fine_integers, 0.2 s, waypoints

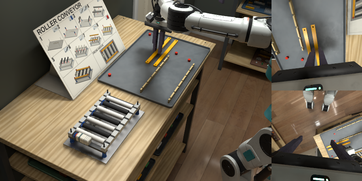R 440 33 1103, 0 0 -100, 0 100 0, 128. L 565 316 846, 0 0 -100, 86 51 0, 15. Base. Camera -530 1118 1732, 65 -41 -64, -51 -86 4
43970,3288,110256,-4,-31411,0,12800,56471,31584,84638,15512,27304,41,1484,0,0,0

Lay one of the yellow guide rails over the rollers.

43949,3288,110274,-3,-31415,0,12800,56275,31786,87248,15505,27298,32,0,-28,-1,1
